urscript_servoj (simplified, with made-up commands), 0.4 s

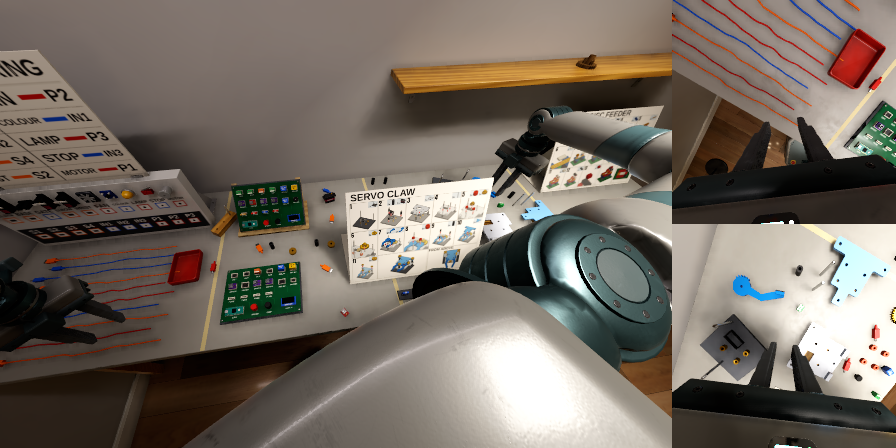R joints 104 104 -119 77 89 -74 -108, 285 -840 112, 0 -3 -100, -99 12 -1, 28. L joints 98 61 -119 118 -97 69 73, 504 353 127, 0 0 -100, 27 -96 0, 50. Torso joints 779. Base. Head -33 54. Camera 114 -41 695, 49 -32 -81, -55 -84 0
right: servoj([1.8151, 1.8092, -2.0725, 1.3477, 1.5505, -1.2834, -1.8917])
right: rq_move(199)
left: servoj([1.7140, 1.0575, -2.0797, 2.0527, -1.6965, 1.1979, 1.2712])
left: rq_move(156)
set_torso([0.779])
set_base([0.000, 0.000, 0.0000])
set_head([-0.5772, 0.9424])

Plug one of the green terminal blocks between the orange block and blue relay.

right: servoj([1.7484, 1.6772, -2.2954, 1.0417, 1.7225, -1.0847, -1.5808])
left: servoj([1.7140, 1.0585, -2.0798, 2.0526, -1.6965, 1.1978, 1.2701])
set_base([0.000, 0.000, -0.0004])
